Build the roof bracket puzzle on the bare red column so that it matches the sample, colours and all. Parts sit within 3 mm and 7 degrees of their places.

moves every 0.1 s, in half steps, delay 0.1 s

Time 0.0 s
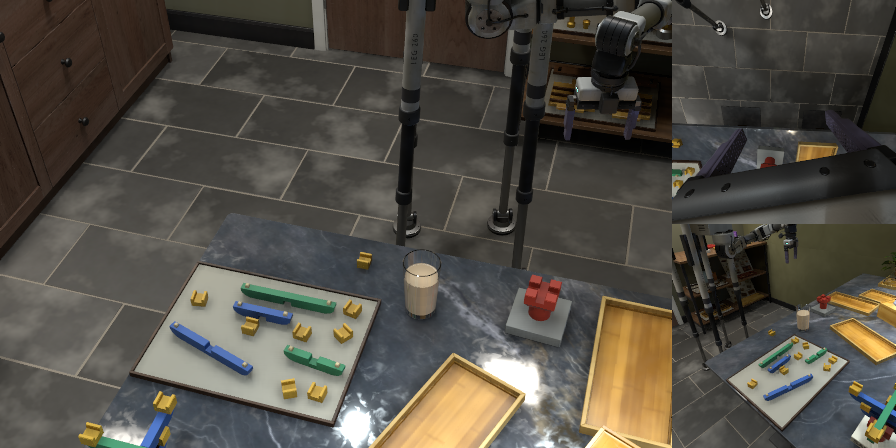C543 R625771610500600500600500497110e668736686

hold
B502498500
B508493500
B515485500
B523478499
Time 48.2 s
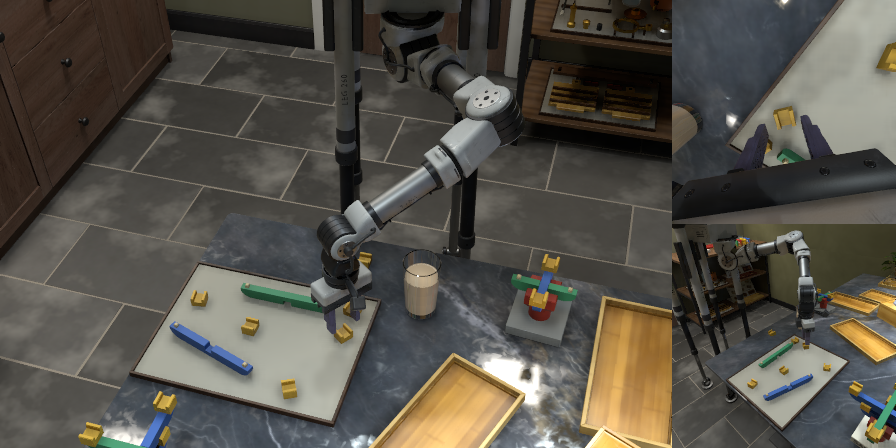C543 R493825533500600500418500443046e566732576

R500530500
R500520500
hold
hold
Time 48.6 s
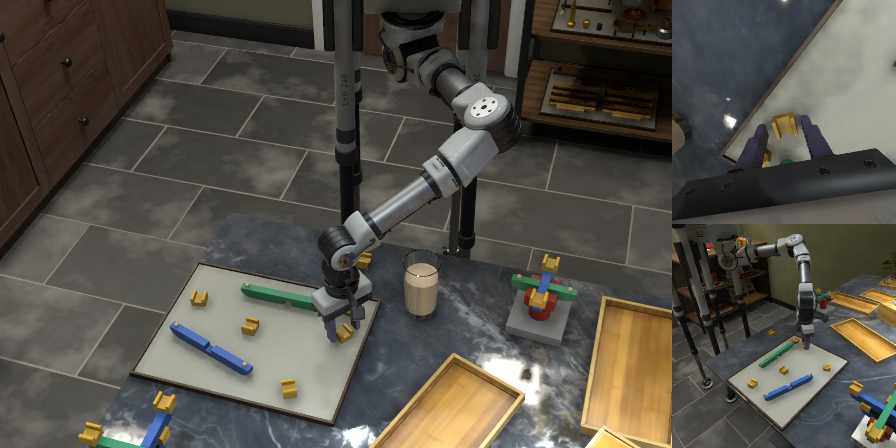C543 R493831533500600500418500443046e565736575

R502500499
R502500499500500500490
R500500500500500500490
R500496500500500500490
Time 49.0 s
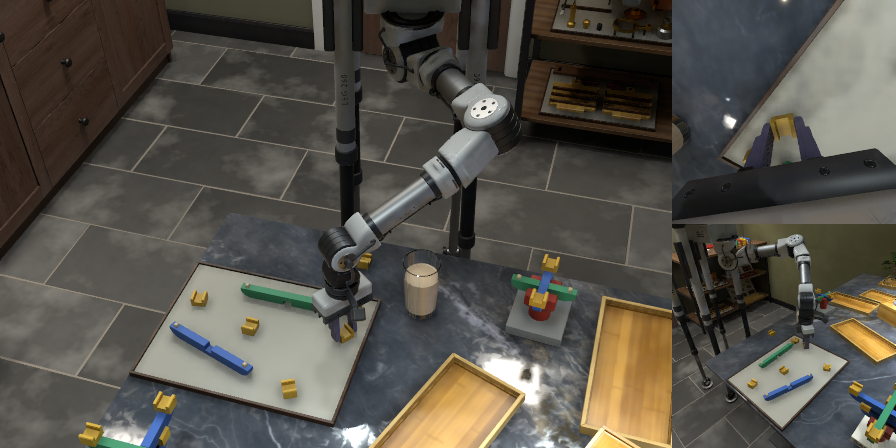C543 R494831533500600500418500443030e565736575

R500486500
R499472498
R497458499
R498460501
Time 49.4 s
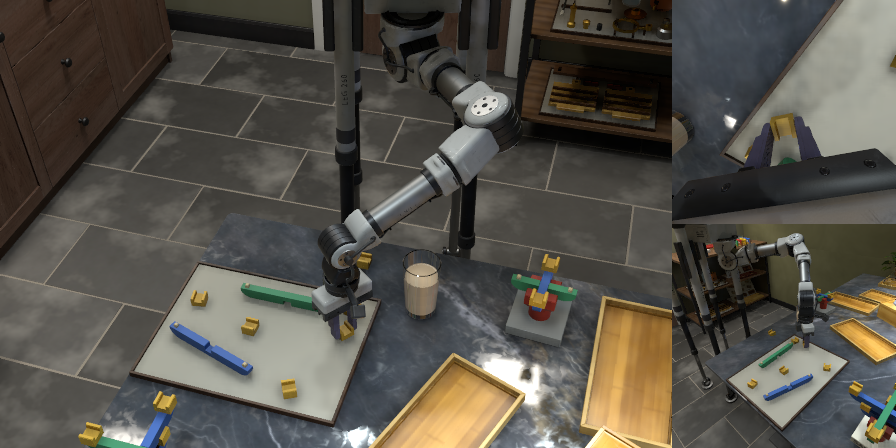C543 R493828533500600500418500443030e566734575

R501472502
R500486500
R500494500
hold
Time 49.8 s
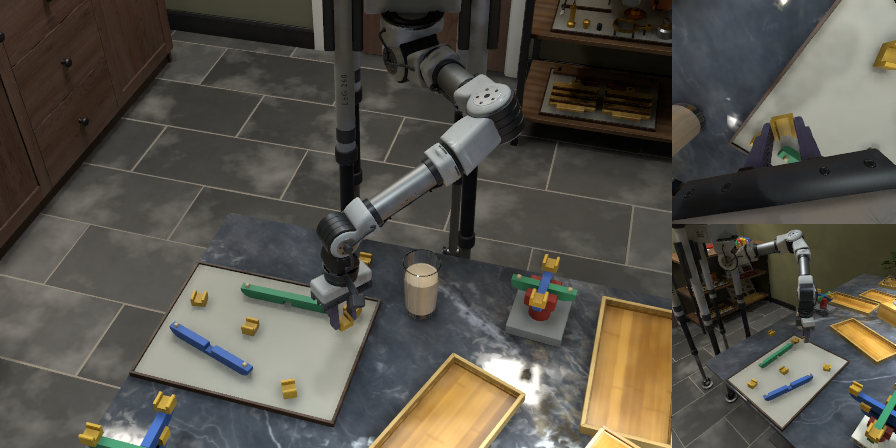C543 R493822533500600500418500443030e566731576

hold
hold
R504486498500496500500
R514470497500492500500
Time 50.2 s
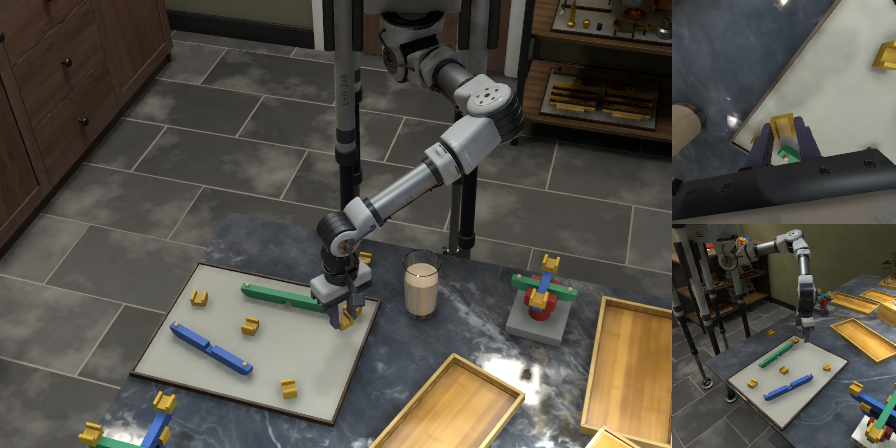C543 R493822533500600500418500443030e566731576

R541454493500488500500
R567448486502484499500
R588454480502482499500
R599466479500480500500e562486538
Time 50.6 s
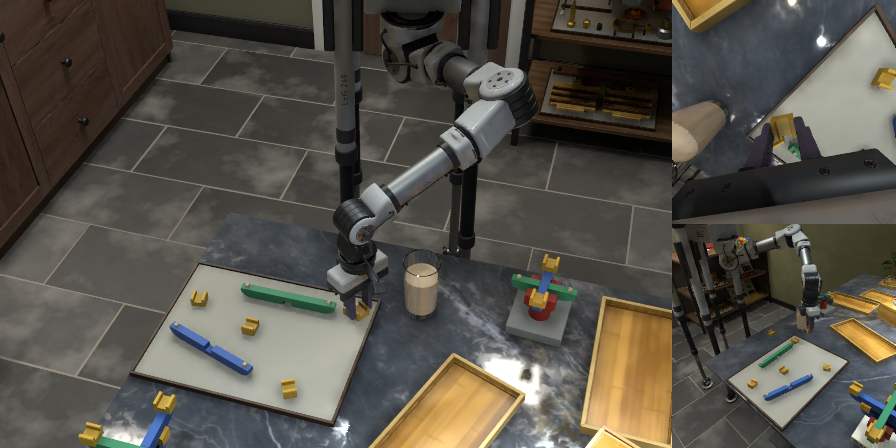C543 R504812531500600500424500435030e572725580

R605472480500480500500
R605476487500482500500
R607476495500482500500
R607474504500480500500
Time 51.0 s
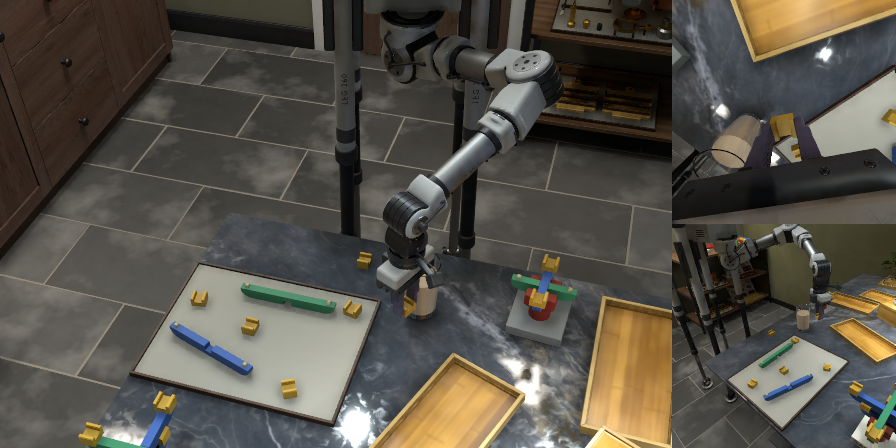C543 R526806528500600500434500425030e585722589

R605472512502480499500
R602472520502482499500e561504559
R602472529500482500500e563508567
R604472537500480500500e556494575
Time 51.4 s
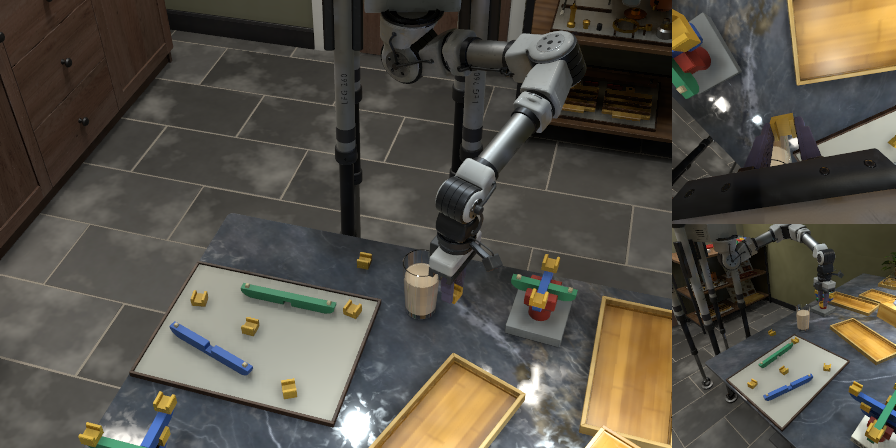C543 R548800531500600500445500417030e597720601

R599474544500480500500e552500577
R594480549502482499500e553514578
R590494549502484499500e544512574
R581506544500486500500
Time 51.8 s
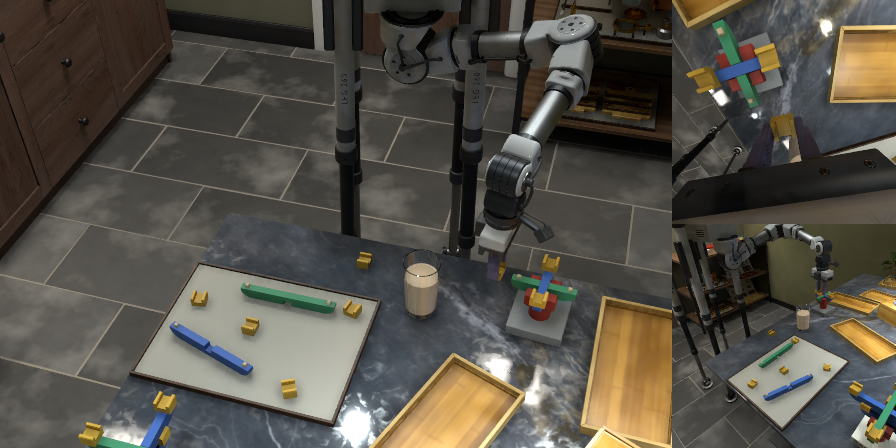C543 R572795542500600500458500409030e611721622

R554526531500490500500
R531542516
R512538505
R503522501
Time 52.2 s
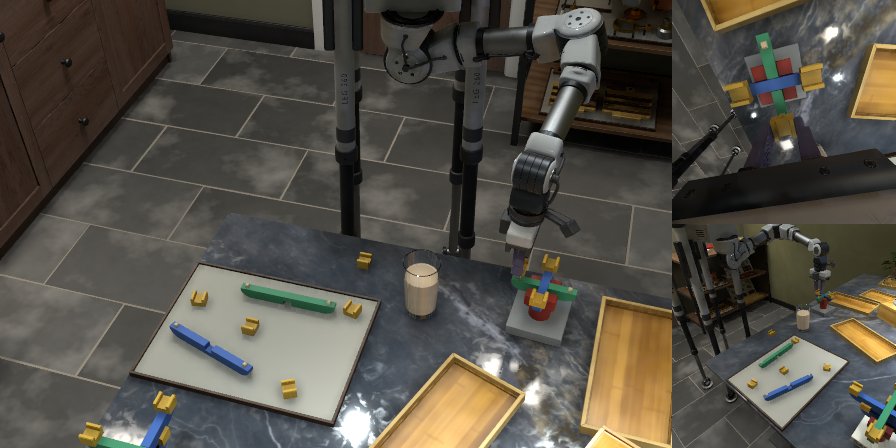C543 R580801547500600500462500407030e614723628

R498510501
hold
hold
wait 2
R500504500
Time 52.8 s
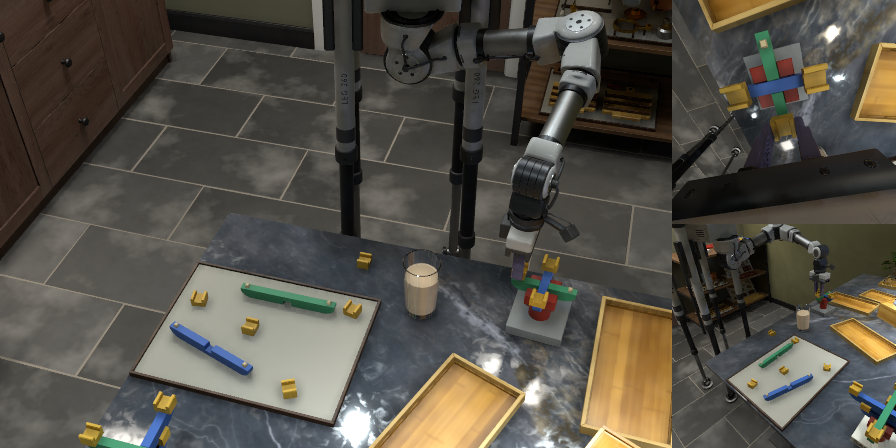C543 R580803547500600500462500407030e615724628

R500508500500498500500
R500512500
R500512500
R500510500
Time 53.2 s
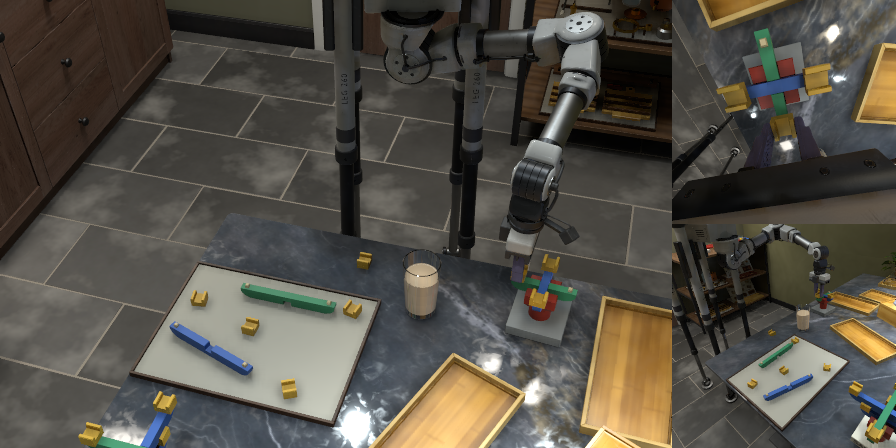C543 R580805547500600500463500407030e615725628

R501506502
hold
hold
hold
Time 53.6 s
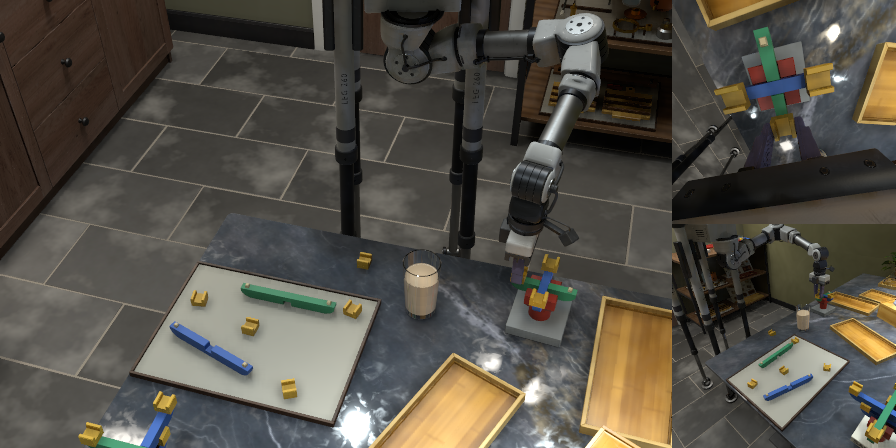C543 R580806547500600500463500407030e615726628

R500500500500500500515
R500500500500500500512
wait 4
R500498500
R500484500
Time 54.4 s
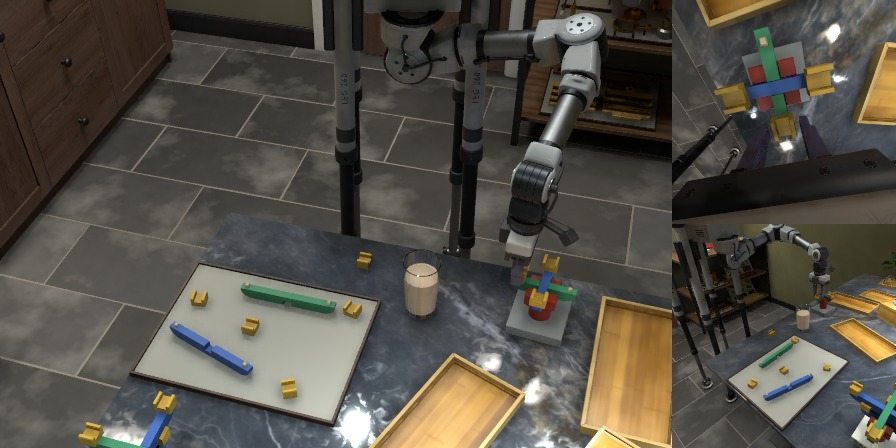C543 R580806547500600500463500407042e615726628

R497468499500500500504
R477456498
R450452499
R420458498
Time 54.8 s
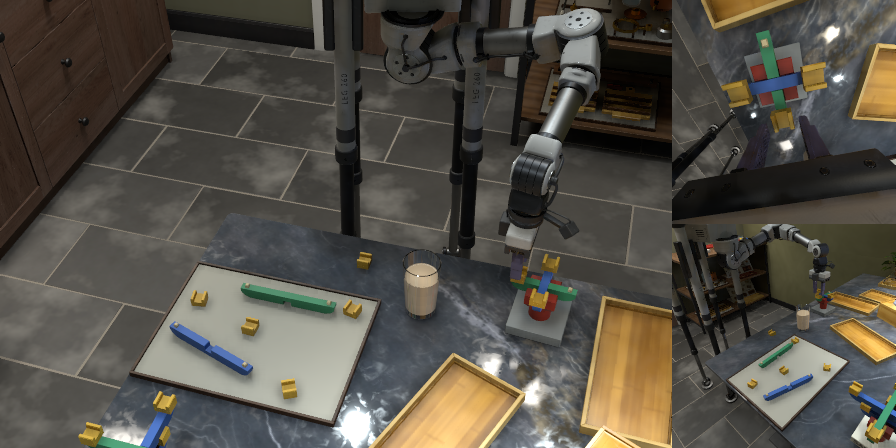C543 R578800547500600500463500407042e614723628

R400470497
R392482495e475504446
R389492494e475526438
R392498495500498500500e469518435
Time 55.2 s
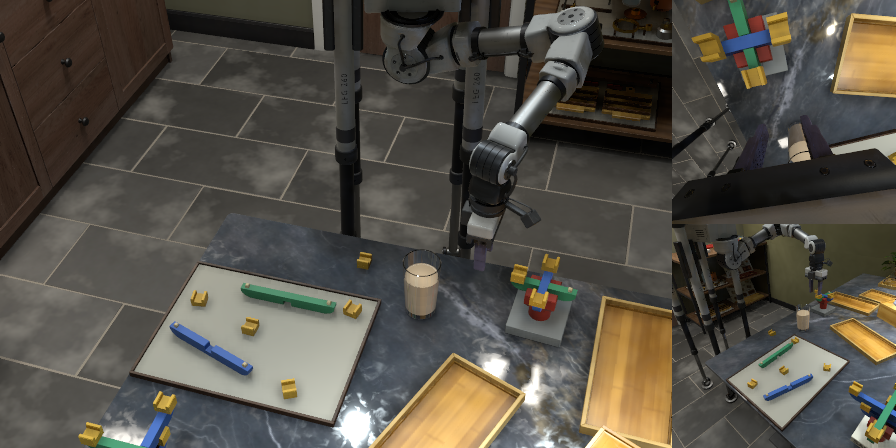C543 R558793546500600500463500407046e609719619

R393498496e458502436
R393500496
R392504495
R393506492
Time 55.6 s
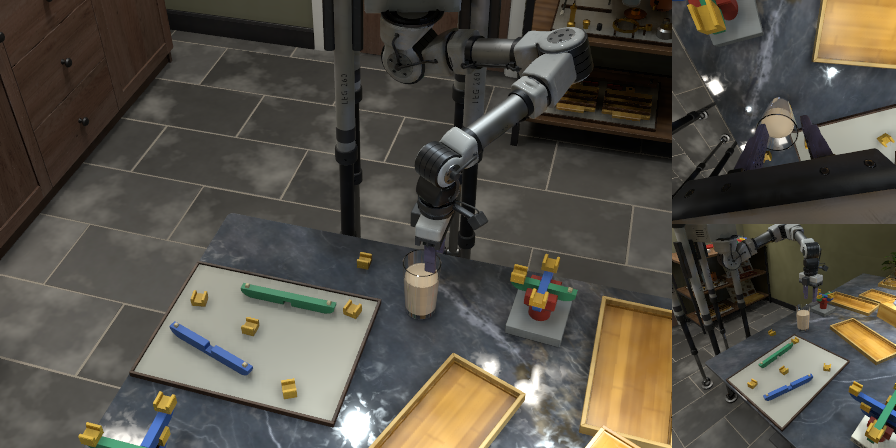C543 R535793545501600500464500407046e601721605

R394508494
R394514495
R394520495500498500500
R394522498
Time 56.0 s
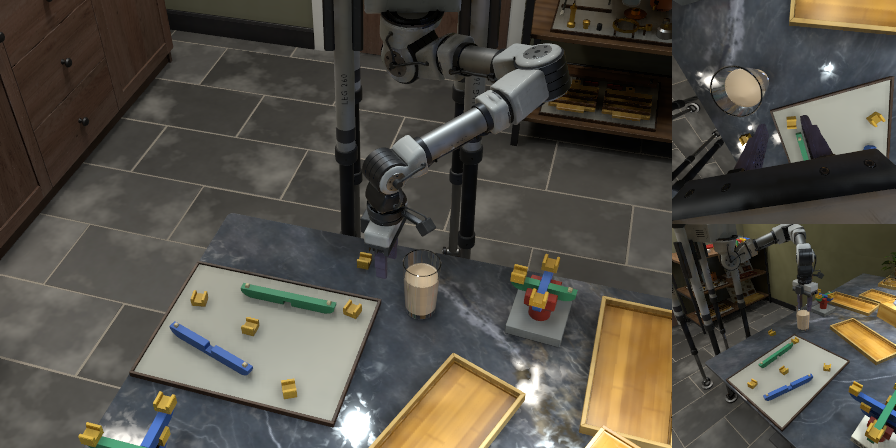C543 R512795543500600500464500407046e587721592

R394522498
R393522496
R392524495
R393526492e412530459
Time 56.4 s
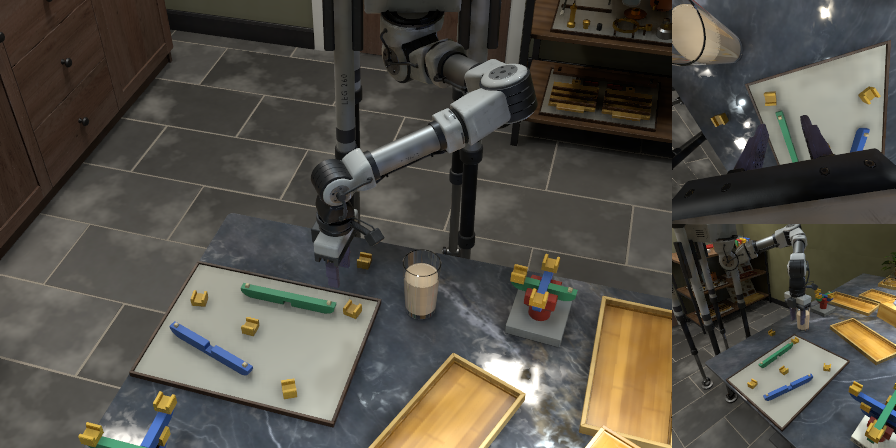C543 R490800542501600500465501406046e570724580

R394530491
R397536492499498503500e405522472
R401540494e404518479
R405544494
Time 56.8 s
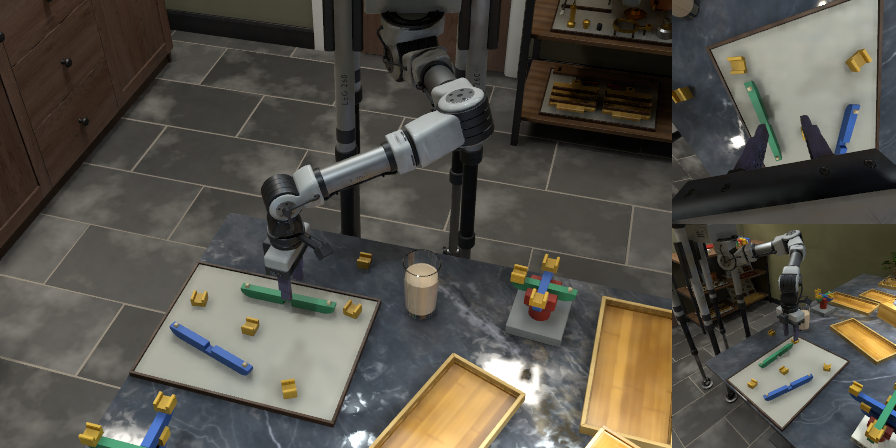C543 R467806540500600501465501406046e549729572

R411546496
R433550496
R458550497
R481540498
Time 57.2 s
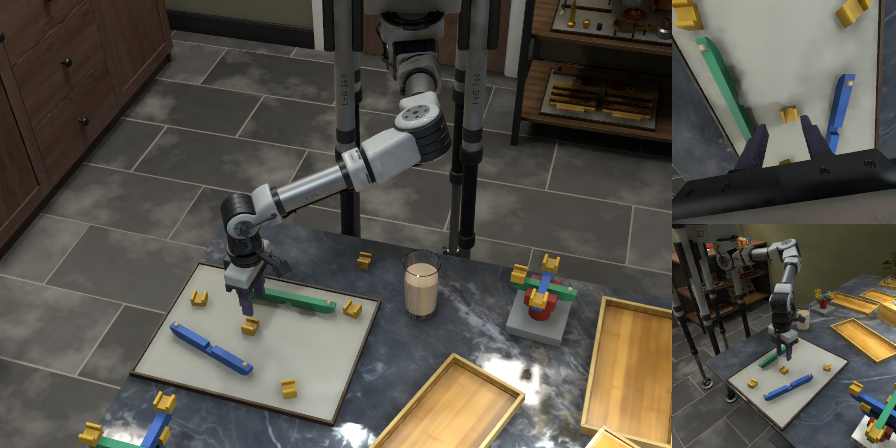C543 R448816540500600501465501406046e531736569

R495528498
hold
R502504499
hold
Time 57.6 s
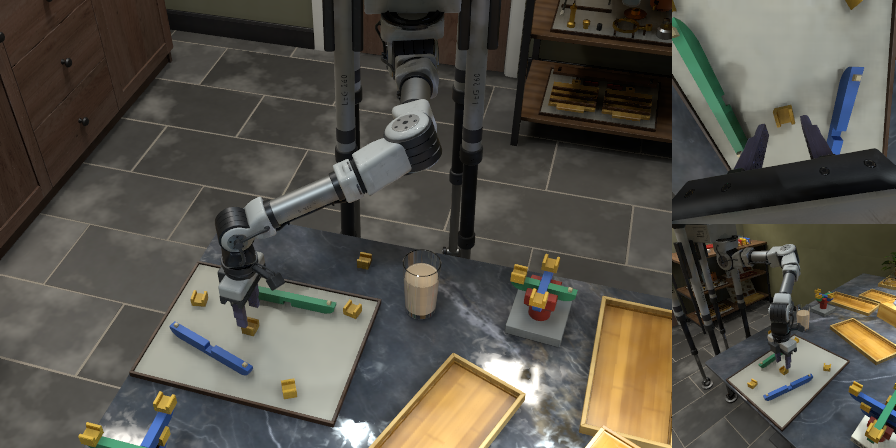C543 R446823539500600500466500406046e528740569

hold
hold
R500510500500504500500
R500522500500506500500
R500532500500506500500
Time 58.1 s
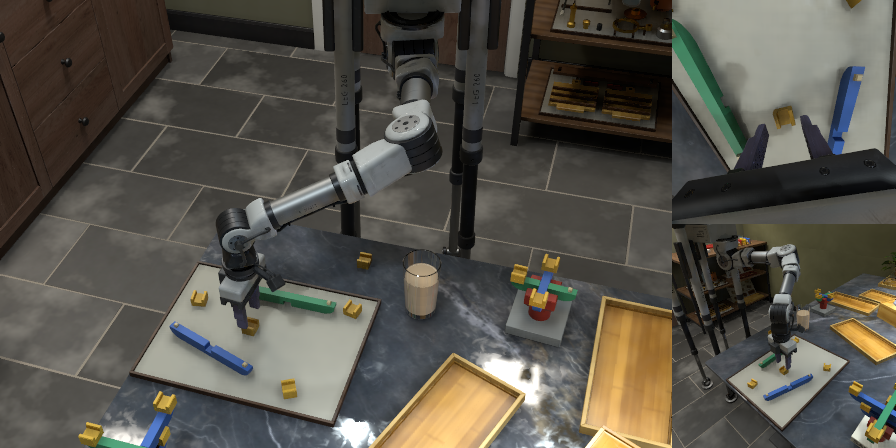C543 R446824539500600500464500407046e528740569

R501536502500502500461
R501532502
R500522500
hold
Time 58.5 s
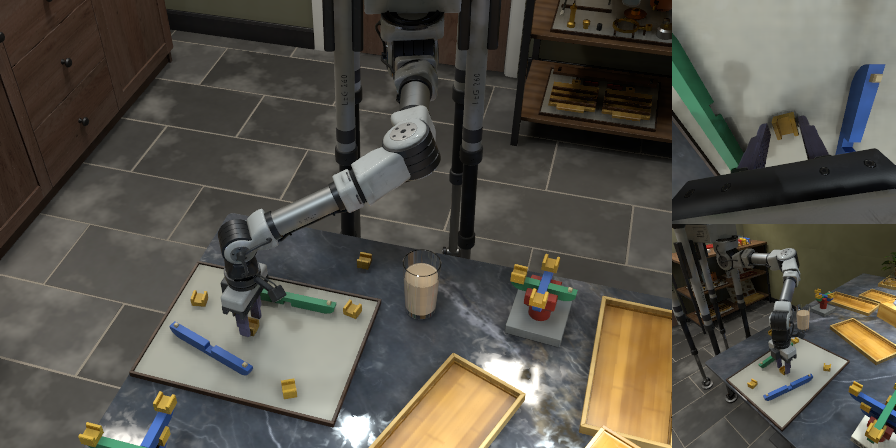C543 R446831539500600500463500407033e528744569

R500504500
R500504500500500500490
R500504500500500500490
R500498500500500500490
R500490500
R499474498
R501458497
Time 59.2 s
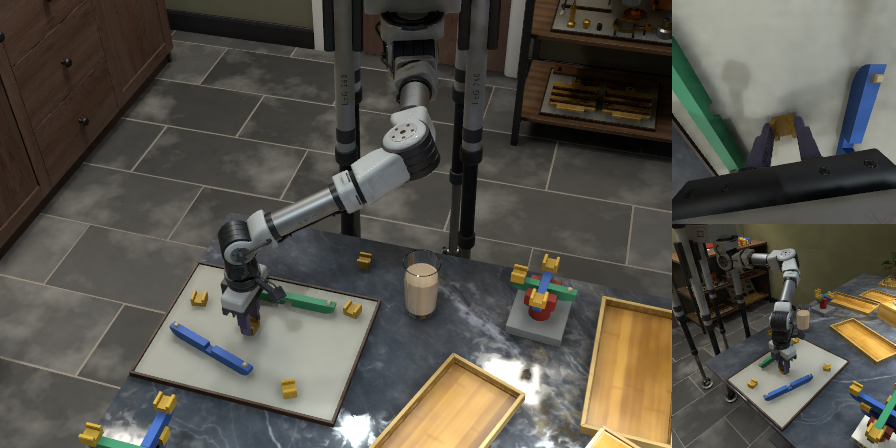C543 R446830539500600500463500407029e528744569

R502458499
R500470500
R500486500
R500496500
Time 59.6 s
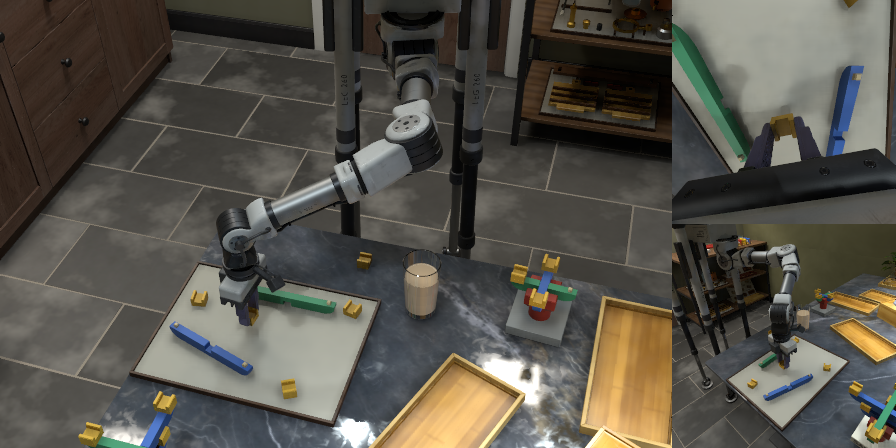C543 R446823539500600500463500407029e529740569

hold
hold
R508484498
R521470496
R551460490
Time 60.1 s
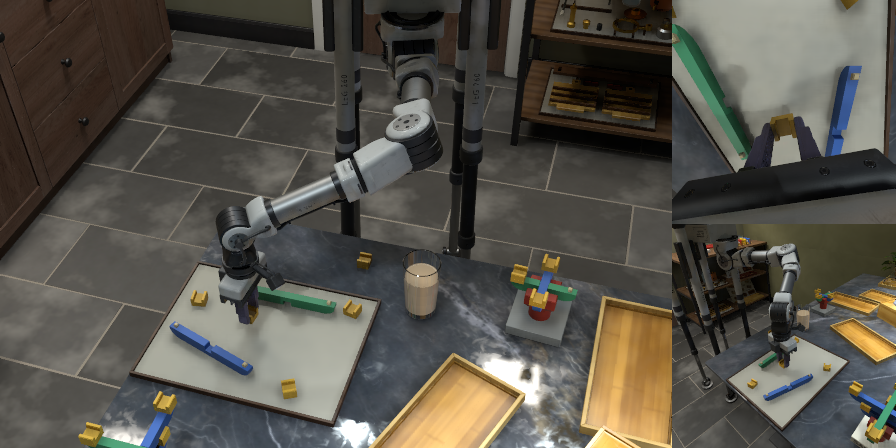C543 R447821539500600500463500407029e529739569

R578460485
R598466481
R605474480
R608478479
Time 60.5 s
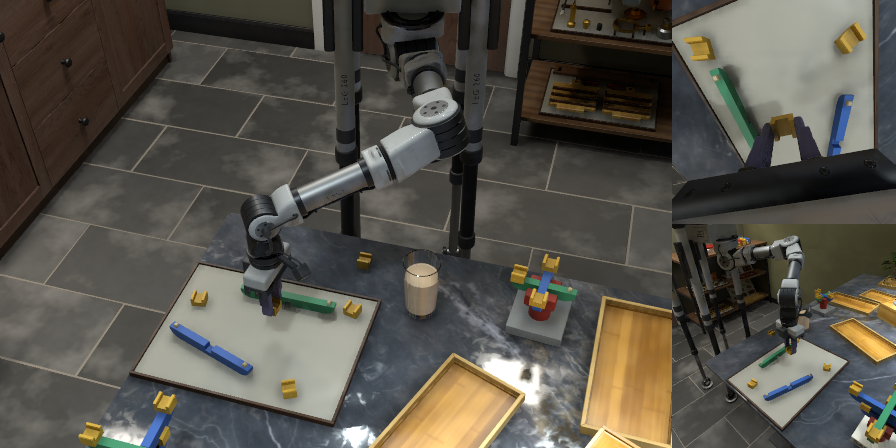C543 R462813536499600500463500407029e543733570

R607480477
R608482479
R610484482
R613486483
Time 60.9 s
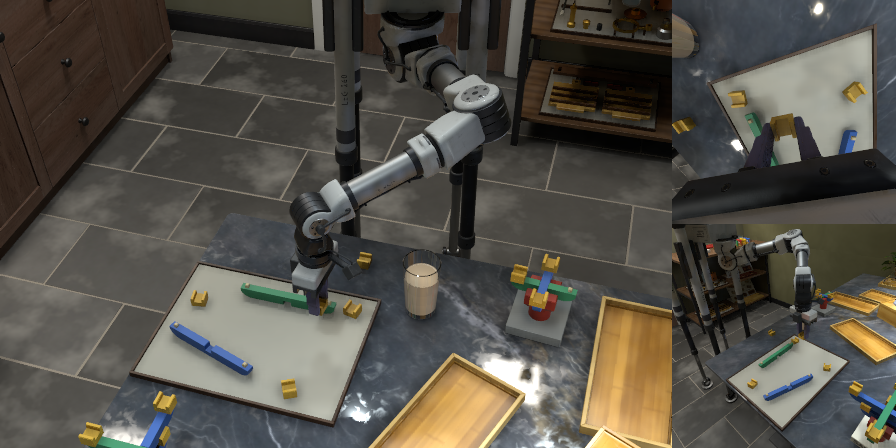C543 R485809532499600500463500407029e562729575

R612486481
R611482484e571494538
R611480488e568494542
R612482495e566492545
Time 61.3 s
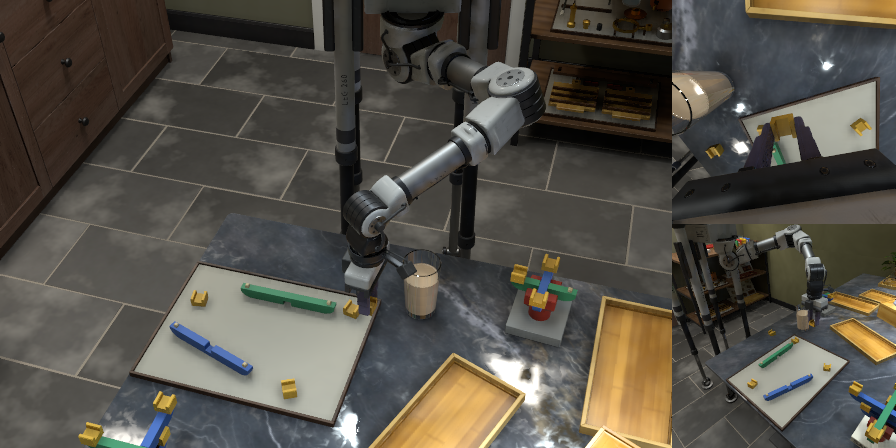C543 R509805528499600500463500407029e578726583

R609484498
R610484500
R613486501
R615486505
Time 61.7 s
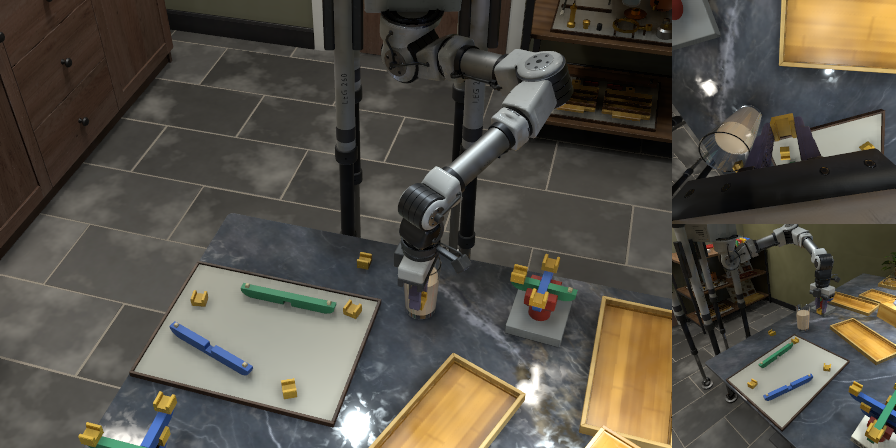C543 R532801528500600500463500407029e592724594

R615484509
R612484513
R612484513
R611484515
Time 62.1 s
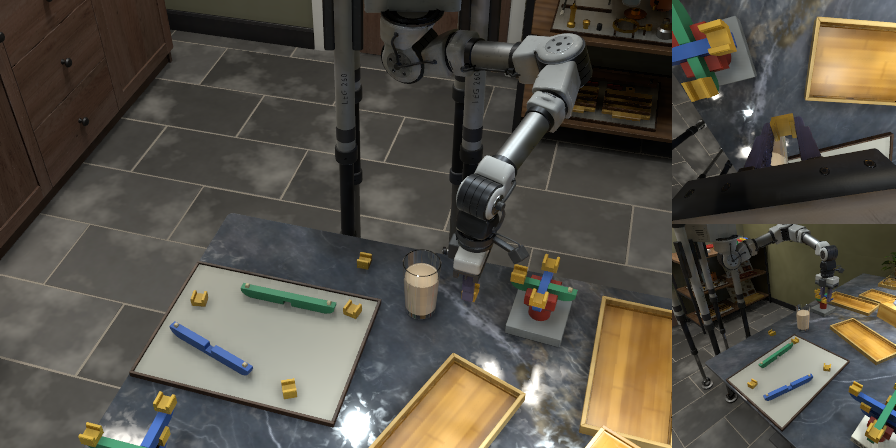C543 R557798530499600500463500407029e602723606

R610484518
R610486518
R610490518
R607500517
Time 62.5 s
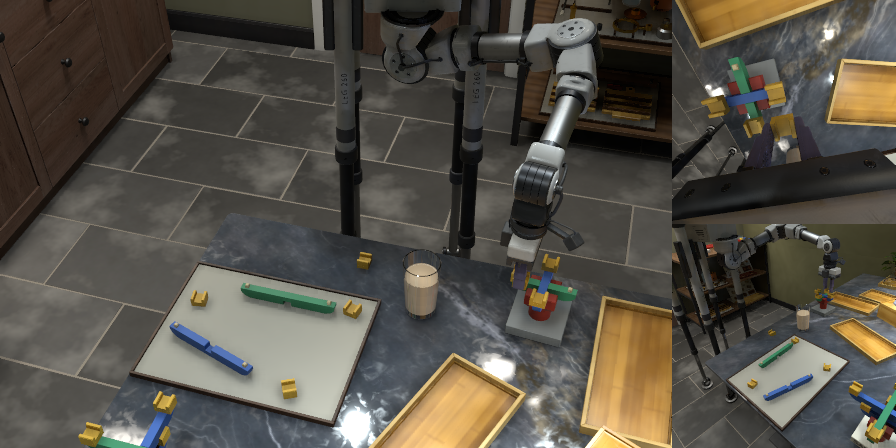C543 R581795533500600500463500407029e610722618

R602512515
R575528511
R544542507
R518538504
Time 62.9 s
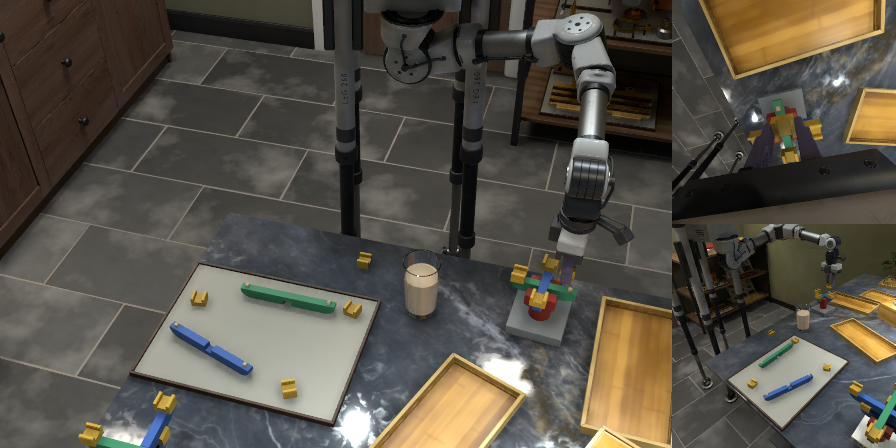C543 R601797537499600500463500407029e614725625

R505526502
R498512501e503512501
hold
R500500500
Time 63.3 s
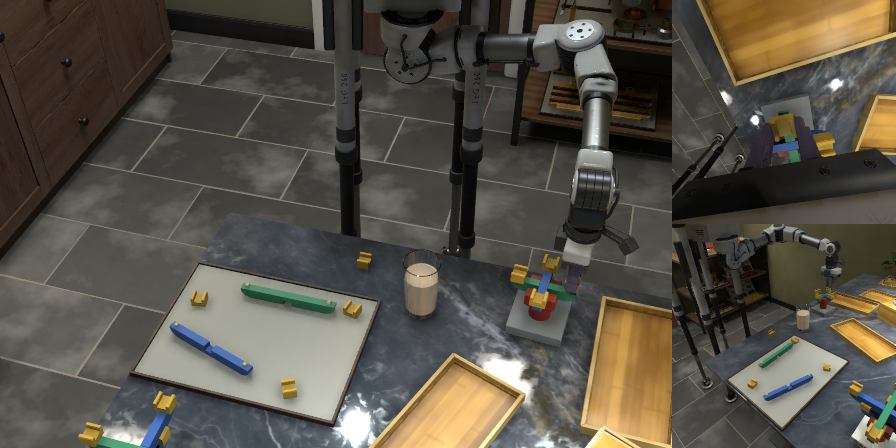C543 R603803537500600500463500407029e615728626

hold
hold
R499504498
R499510498
R499512498
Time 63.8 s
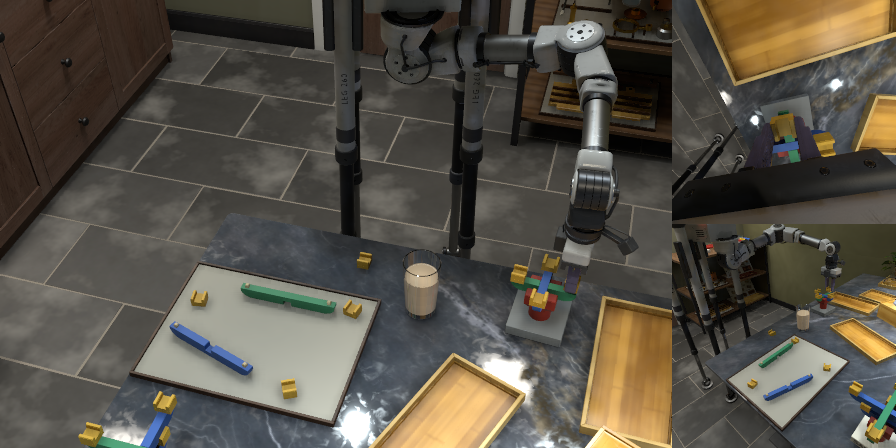C543 R603803537500600500463500407029e615729626

R500510500
R500508500
R498506501500502500500
hold
